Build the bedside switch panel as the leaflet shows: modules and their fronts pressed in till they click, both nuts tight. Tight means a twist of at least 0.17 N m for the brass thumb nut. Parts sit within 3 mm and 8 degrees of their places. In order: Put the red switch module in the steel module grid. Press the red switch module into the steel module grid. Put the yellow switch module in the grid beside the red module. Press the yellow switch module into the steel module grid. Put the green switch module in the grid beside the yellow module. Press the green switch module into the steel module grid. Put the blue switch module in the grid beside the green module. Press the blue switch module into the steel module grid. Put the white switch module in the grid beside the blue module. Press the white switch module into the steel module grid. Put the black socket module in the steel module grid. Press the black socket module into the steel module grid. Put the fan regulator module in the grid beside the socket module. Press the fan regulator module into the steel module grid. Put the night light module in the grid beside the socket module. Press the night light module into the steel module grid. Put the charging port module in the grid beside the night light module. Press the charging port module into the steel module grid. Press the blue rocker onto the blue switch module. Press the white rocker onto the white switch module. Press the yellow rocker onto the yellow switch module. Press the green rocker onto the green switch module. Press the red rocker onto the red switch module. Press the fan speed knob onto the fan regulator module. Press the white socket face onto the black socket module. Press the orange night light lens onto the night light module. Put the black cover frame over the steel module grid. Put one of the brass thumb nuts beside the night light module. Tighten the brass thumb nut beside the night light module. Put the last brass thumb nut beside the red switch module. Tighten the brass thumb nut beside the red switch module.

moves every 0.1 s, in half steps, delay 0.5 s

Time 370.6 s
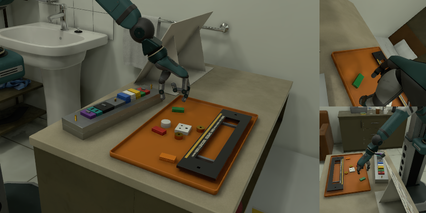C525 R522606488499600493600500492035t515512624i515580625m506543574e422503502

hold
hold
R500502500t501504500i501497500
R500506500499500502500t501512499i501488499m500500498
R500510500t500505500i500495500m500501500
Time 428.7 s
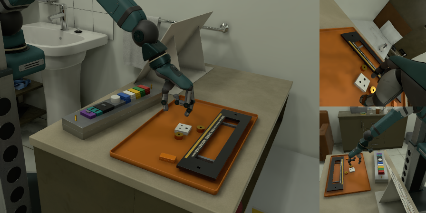C525 R523605460497600495593501462032t515514624i515579626m506544574e429506504

hold
hold
hold
R500502500
R502506501
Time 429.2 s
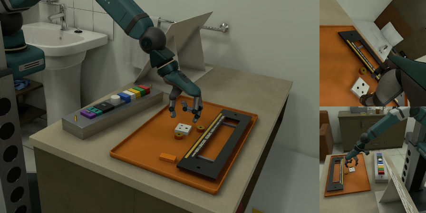C525 R528608458497600493593500464032t515514624i515579626m506543574e433511503

R502510501
R499510502
R499510502
R499510502
R500512500
R500512500
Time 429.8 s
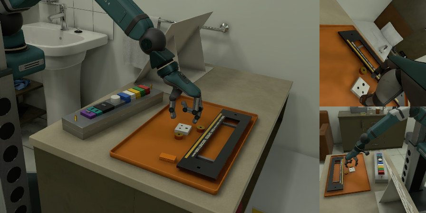C525 R528609458497600493593500464032t515514624i515579626m506543574e433512503

R500512500
R502512501
R502512501
R500510500
R499508502
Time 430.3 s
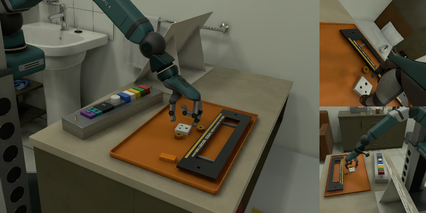C525 R528612458497600493593500464032t515514624i515579626m506543574e434513502

R499506502
R499504502
hold
R500502500
R500502500
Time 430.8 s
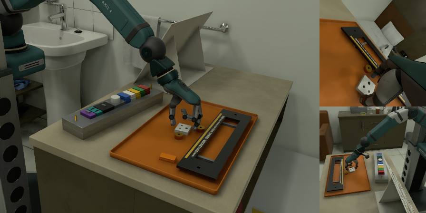C525 R529615458497600493593500464032t515514624i515579626m506543574e435515502

R498504499
hold
R500504500
hold
R502504501
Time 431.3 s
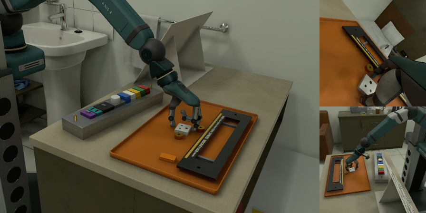C525 R529616458497600493593500465032t515514624i515579626m506543574e435515502

hold
R500500500
Ri500501500
hold
hold
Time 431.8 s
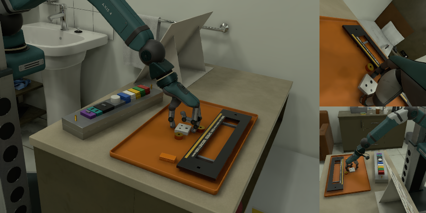C525 R529617458498600493593500464032t515514624i515579625m506543574e435515502

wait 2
Rt500505500i500496500
Ri500495500
Rt500505500i500495500
Rt500504500i500495500
Rt500504500i500495500
Ri500494500
Ri501495499
Rt501512498i502487497m500500497
Rt502521495i503479495
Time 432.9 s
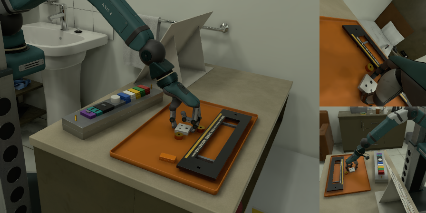C525 R529617458497600493593500464025t515519624i515575625m506543574e435515502

Rt502524494i502478494m500500497
Rt502525493i502477493m500500497
Rm500500497
Rm500500497
Rm500500497
hold
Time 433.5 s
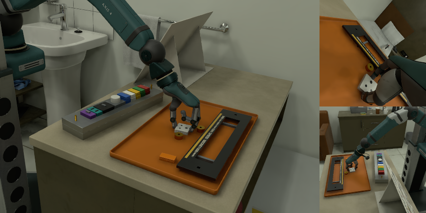C525 R528617458497600493593500464021t515521624i516571625m506543572e435515502

Rm500500497
hold
hold
R500494500m500501498
R501488498
R499478497
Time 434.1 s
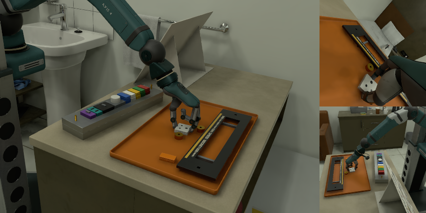C525 R529617458497600493593500465021t515522624i514571625m506543567e435515502

R499468497
R496458498
R493452497
R478452491499502502500
R461454484499504502500
R444462478500506500500
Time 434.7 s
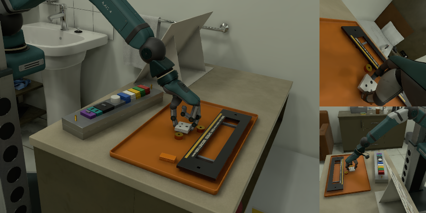C525 R529615458497600493593500464021t515522624i514571625m506544563e435514502

R430472477500508500500
R421484477499510502500
R415492479501510503500
R410494481501510503500
R405494483499512502500
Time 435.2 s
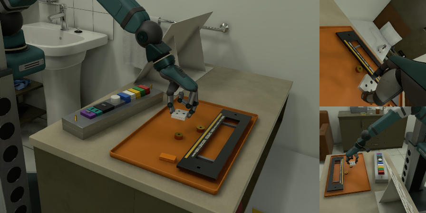C525 R524602456497600492593500463021t515522624i514571625m506544563e429507503

R405494488499510502500
R408494491499510502500
R410496497501510503500
R414498503501510503500t501524494m500501500
R420498505499508502500
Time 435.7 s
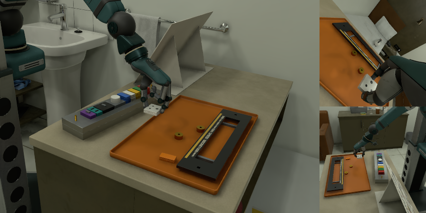C525 R506598451496600492590500456021t515522624i514571625m506544563e417496504

R429498504499508502500
R439500505501508503500
R447500506502506501500
R456500505499504502500
R465500505499504502500
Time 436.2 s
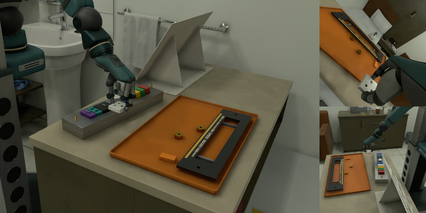C525 R479597450495600493585501447022t515522624i514571625m506545563e403487508

R475500502
R484500502
hold
R497500501
hold
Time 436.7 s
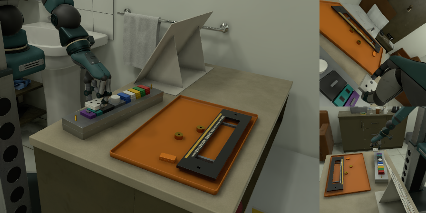C525 R464597452494600493582501442022t514521624i514571625m506545563e395482512

hold
B504500500
B516500500
B531500500
B538500501
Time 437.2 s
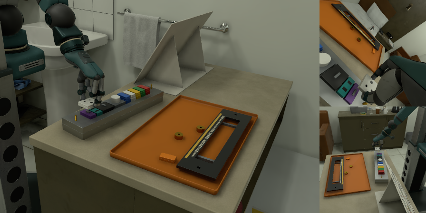C525 R460597452493599493581501441022t514521624i514571625m506545563e393481513

B533500501
B519500500
hold
hold
hold
